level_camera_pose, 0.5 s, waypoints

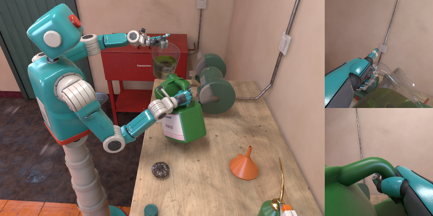R 104 500 784, 45 21 87, 82 -49 -30, 0, tips 24 43 67, 13 23 47, 4 22 47, -6 19 44, -14 19 43. L 21 394 982, 64 27 -72, -76 16 -63, 0, tips 42 -63 53, 14 -25 42, 3 -26 40, -8 -26 38, -19 -30 37. Camera 1657, -1 60 80, 100 1 0
R526625446545521587582451470000t500500500i500500500m500500500r500500500l500500500 L505599496564527428424516437000t500500500i500500500m500500500r500500500l500500500

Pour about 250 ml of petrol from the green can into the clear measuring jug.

R526625446545522587582451470000t498504498i501508489m499507490r498509492l500509486 L505597494564533431423519438000i501498497m500498497r500498498l500499500
